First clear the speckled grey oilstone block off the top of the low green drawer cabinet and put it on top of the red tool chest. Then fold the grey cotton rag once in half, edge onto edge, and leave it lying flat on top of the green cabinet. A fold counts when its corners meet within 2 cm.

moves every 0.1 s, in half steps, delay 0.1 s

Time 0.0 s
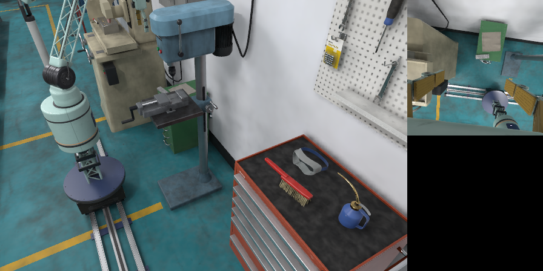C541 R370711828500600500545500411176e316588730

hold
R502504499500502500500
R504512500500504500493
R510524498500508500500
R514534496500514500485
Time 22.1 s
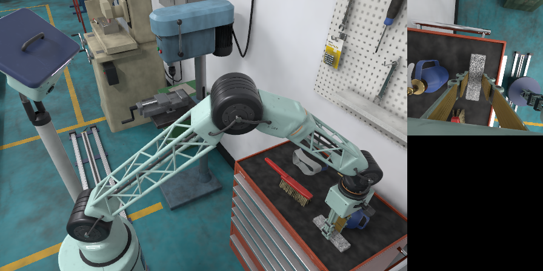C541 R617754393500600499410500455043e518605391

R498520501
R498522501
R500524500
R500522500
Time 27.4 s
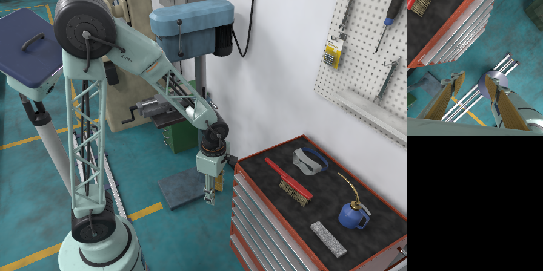C541 R503735425502600499457500410066e433558400

R442500518502488505500
R452500515502490505500
R460502514502492505500
R472500511502494504500
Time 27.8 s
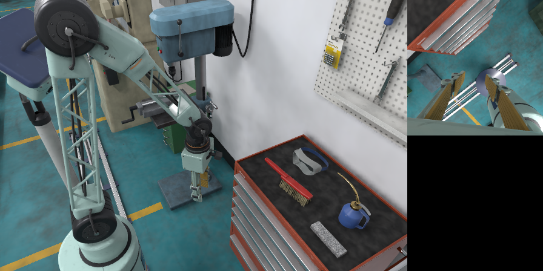C541 R490735430502600499466499406066e423556399

R481500506
R491500504
hold
hold
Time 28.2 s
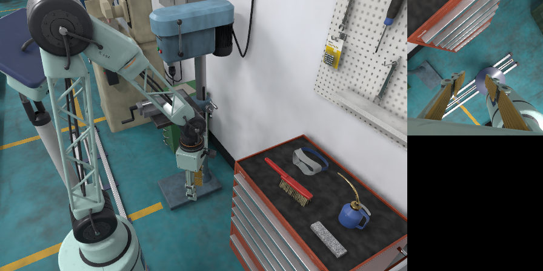C541 R486735431501600499468500405066e422555399

R500500500
hold
B500502500
B500505500
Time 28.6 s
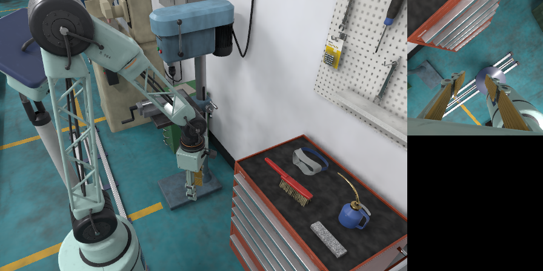C541 R486735431501600499468500405066e422556399

R500500500500498500500 B500508500
B500511500
B500515500
B500518500
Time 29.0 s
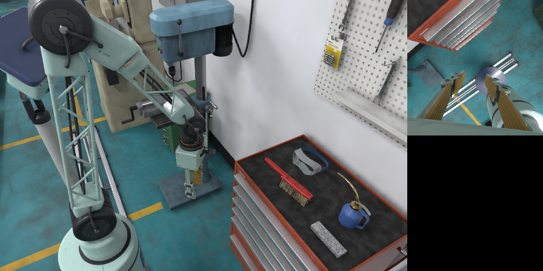C541 R485735433500600500469500405066e421556402

B500522500
B500525500
B500528500
B499531500
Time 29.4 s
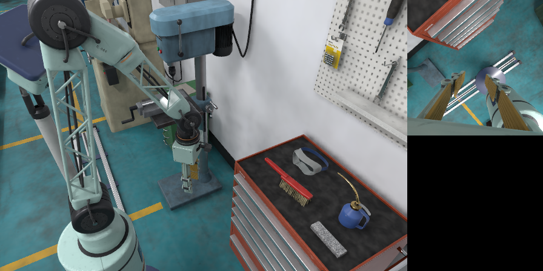C541 R480735443500600500469500405066e416556412

B499534500
B500537500
B500540500
B500542500
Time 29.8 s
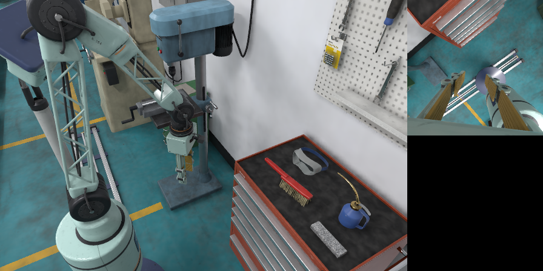C541 R475735454501600500469500405066e411555422

B500545500
B499548500
B499551500
B500553500
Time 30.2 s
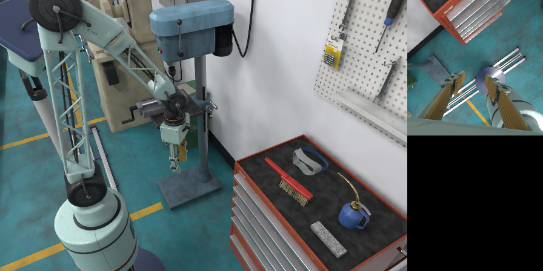C541 R465735473500600500469500405066e399556444

B500555500
B500558500
B500560500
B499562500
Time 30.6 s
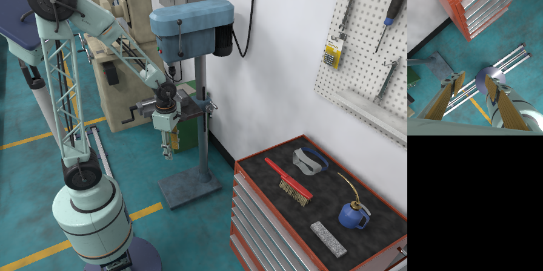C541 R454735494500600500469500405066e389556465

B499564500
B500566500
B500567500
B499568500
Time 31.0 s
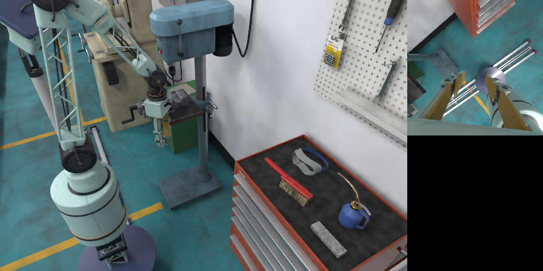C541 R443735515500600500469500405066e379556483

B499569500
B500572500
B500573500
B499573500
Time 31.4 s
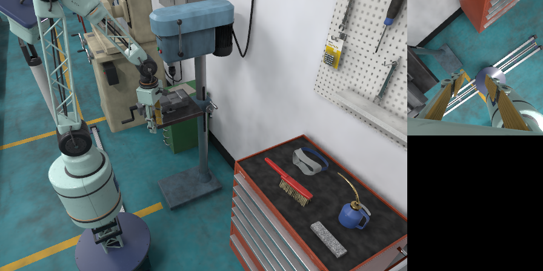C541 R428735544500600500469500405066e362556516

B499573500
B500574500
B500575500
B499575500
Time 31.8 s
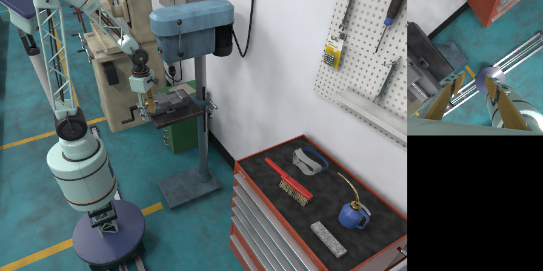C541 R414735572500600500469500405066e348556544

B499575500
B499576500
B500576500
B500575500
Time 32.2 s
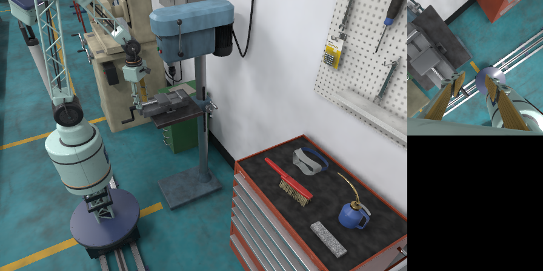C541 R399735600500600499469500405066e334556572

B499574500
B499573500
B500573500
B500572500
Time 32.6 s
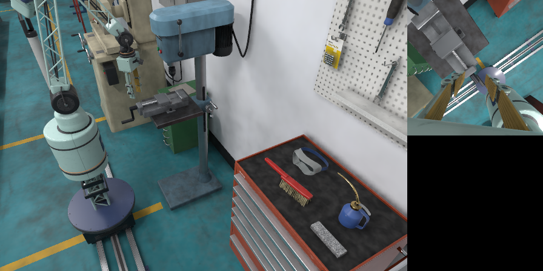C541 R385735628501600499469500405066e319556600

B499571500
B499570500
B500568500
B500567500
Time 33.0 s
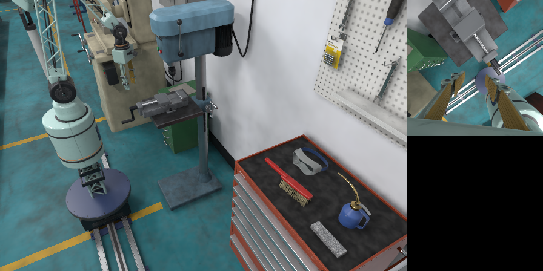C541 R371735654501600499469500405066e306556626

R500500500 B499565500
B499563500
B500562500
B500560500
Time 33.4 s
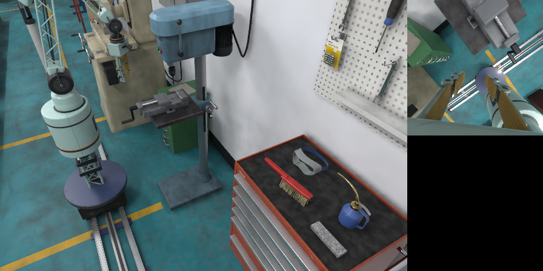C541 R359735679501600499469500405066e294556650

B499558500
B499555500
B500553500
B500550500
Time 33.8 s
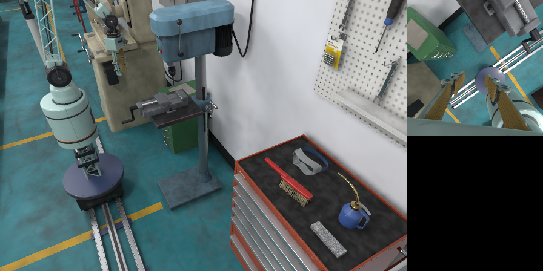C541 R349735698501600499469500405066e285556666

B499548500
B500545500
B500542500
B499539500
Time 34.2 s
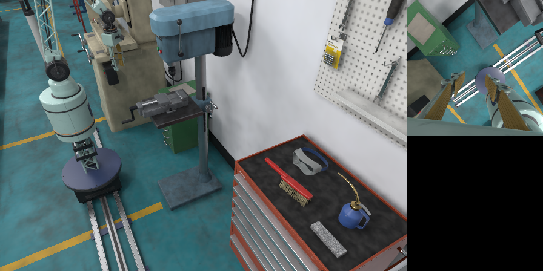C541 R339735718501600499469500405066e274556688

B500536500
B500534500
B500531500
B500527500
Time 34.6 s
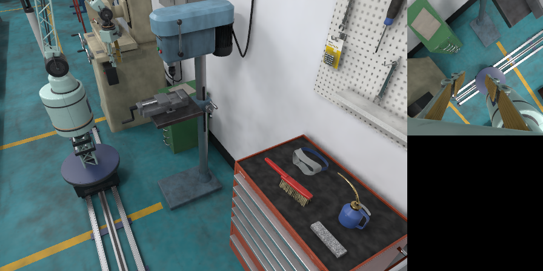C541 R332735731500600499469499405066e268556701

B500524500
B500521500
B500518500
B499514500
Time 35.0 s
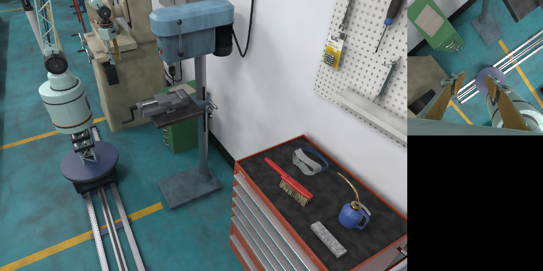C541 R328735740501600499469500405066e263556709

B499511500
B500508500
hold
hold
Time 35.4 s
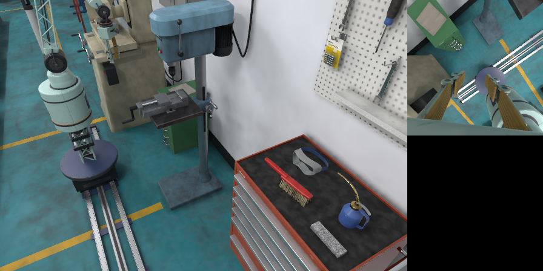C541 R326735744501600499469500405066e262556712

hold
hold
hold
R506500504
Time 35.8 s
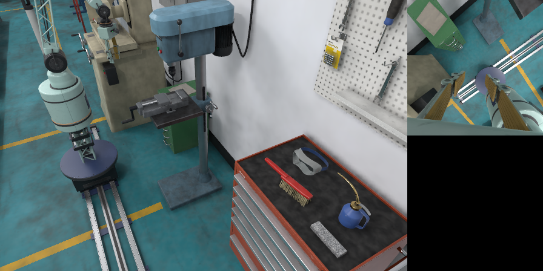C541 R326735744500600499469500405066e262556712

R511502510
R520504520
R525506526
R532508532500498500500
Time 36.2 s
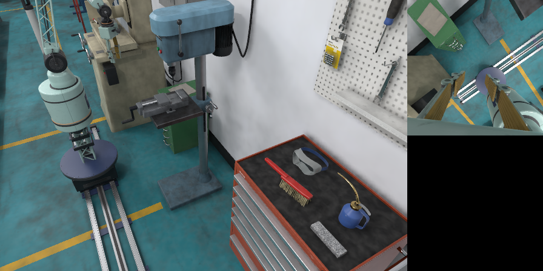C541 R329735746500600499469499405066e266556715

R539510537500494500500
R546514543502490499500
R555516549502488499496
R561518556502484499500
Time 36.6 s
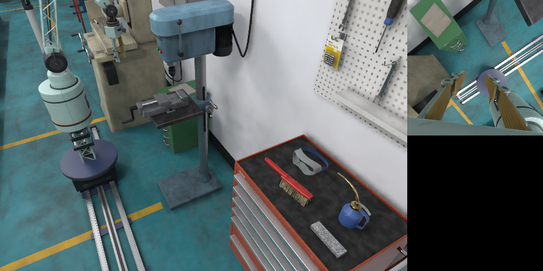C541 R337738755500600499474499403066e277559722

R567522564502482499493
R570526567503482497500
R573530568503482497497
R573532568503480497500
